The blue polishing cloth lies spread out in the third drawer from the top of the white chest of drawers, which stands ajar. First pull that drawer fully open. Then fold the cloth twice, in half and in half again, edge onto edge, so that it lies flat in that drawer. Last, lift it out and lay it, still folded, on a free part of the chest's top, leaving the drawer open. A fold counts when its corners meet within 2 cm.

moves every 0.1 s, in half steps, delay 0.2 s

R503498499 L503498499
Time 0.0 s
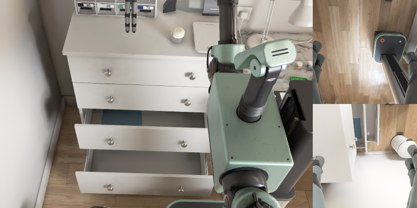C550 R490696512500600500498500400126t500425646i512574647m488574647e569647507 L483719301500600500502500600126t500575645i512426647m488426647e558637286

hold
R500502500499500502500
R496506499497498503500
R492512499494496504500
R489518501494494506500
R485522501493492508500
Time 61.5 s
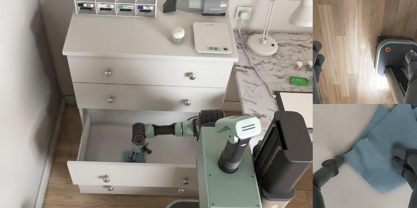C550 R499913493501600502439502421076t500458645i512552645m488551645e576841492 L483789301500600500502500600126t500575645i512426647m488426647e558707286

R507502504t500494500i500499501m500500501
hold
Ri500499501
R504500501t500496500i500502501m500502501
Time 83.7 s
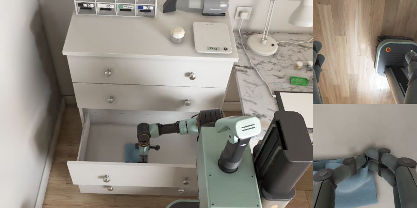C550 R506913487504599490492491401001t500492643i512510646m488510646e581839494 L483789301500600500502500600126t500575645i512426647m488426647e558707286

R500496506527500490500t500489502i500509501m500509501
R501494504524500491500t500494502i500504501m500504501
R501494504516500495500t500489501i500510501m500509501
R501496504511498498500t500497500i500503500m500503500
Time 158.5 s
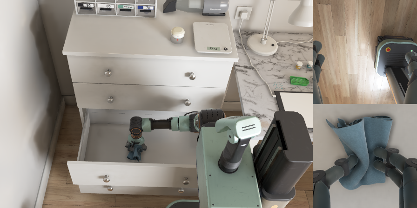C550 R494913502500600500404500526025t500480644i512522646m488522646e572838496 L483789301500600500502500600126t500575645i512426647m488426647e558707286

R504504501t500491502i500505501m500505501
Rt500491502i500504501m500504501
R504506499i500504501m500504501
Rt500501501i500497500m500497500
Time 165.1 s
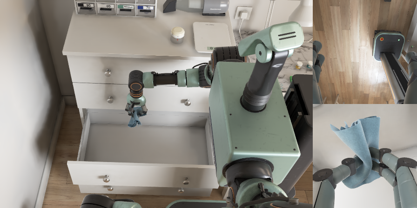C550 R494830502500600500404500526004t500490644i512511646m488511646e572756497 L483705301500600500502500600126t500575645i512426647m488426647e558624287

R501454498e498458499 L503456499e500458500
R503460499e499460497 L503460499e498460499
R503464499e497462495 L503464499e496460499
R502472501e496466492 L503472499e495466496
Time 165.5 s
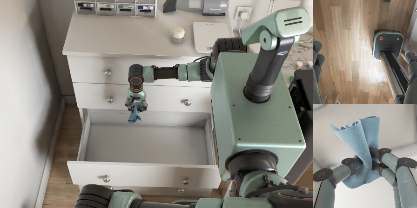C550 R494820502500600500404500526004t500490644i512511646m488511646e572744496 L483695301500600500502500600126t500575645i512426647m488426647e558613286

R500478500e497476497 L502478501e496474499
R502484501e498486499 L502486501e497484501
R502490501 L504492499
hold
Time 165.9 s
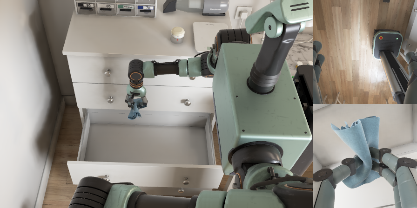C550 R494815502500600500404500526004t500490644i512511646m488511646e572739495 L483690301500600500502500600126t500575645i512426647m488426647e557607286

hold
hold
hold
R492480499500496500500
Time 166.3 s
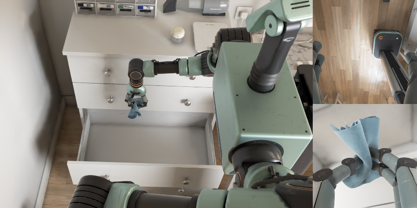C550 R494814502500600500404500526004t500490644i512511646m488511646e572739496 L483690301500600500502500600126t500575645i512426647m488426647e558607286

R481460500500494500500
R468436502500490500500
R460420501500486500500
R455412502500484500500
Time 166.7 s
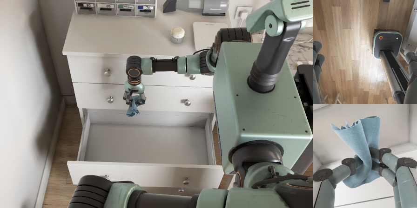C550 R490806502500600500402500522004t500490644i512511646m488511646e569737498 L483689301500600500502500600126t500575645i512426647m488426647e558607286

R451406500500482500500
R454406505500482500500
R461404510500484500500
R466402518500486500500
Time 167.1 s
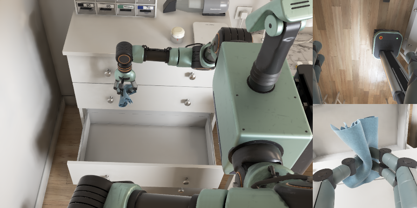C550 R481790503500600500401500511004t500490644i512511646m488511646e562735500 L483689301500600500502500600126t500575645i512426647m488426647e558607286

R476404528501490503500
R485404537503496505500
R493404546504498506500
R499410552504500506500
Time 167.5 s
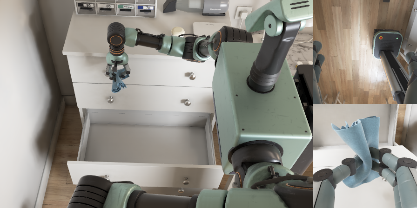C550 R474766509498600501400498502004t500490644i512511646m488511646e553725508 L483689301500600500502500600126t500575645i512426647m488426647e558607286

R503416558504500506500
R507428566
R510442575501500503500
R511466580500500500500
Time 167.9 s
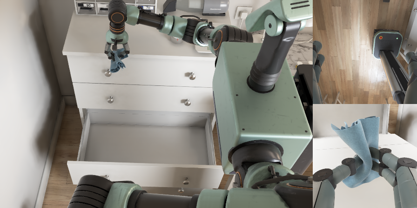C550 R473750519495600504400494501004t500490644i512511646m488511646e553715516 L483689301500600500502500600126t500575645i512426647m488426647e558607286

R513484585499500497500
R514496583497500497500
R515500585499500497500
R516504584499500496500
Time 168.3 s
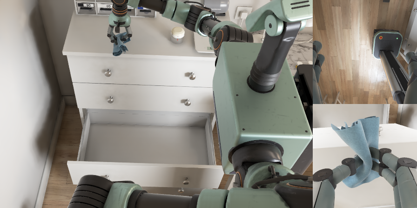C550 R476744540496600502400496502004t500490644i512511646m488511646e555703522 L483689301500600500502500600126t500575645i512426647m488426647e558607286

R518504584499500496500
R515506581499500497500
R513508574499500497500
R512516553499500497500
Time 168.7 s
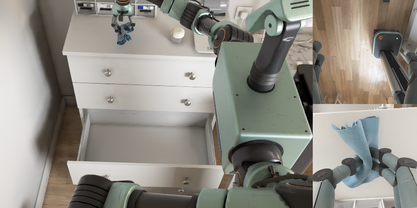C550 R479746558498600500400498502004t500490644i512511646m488511646e549702521 L483689301500600500502500600126t500575645i512426647m488426647e558607286

R507524530501500498500
R505528516
R504530508
R504530501
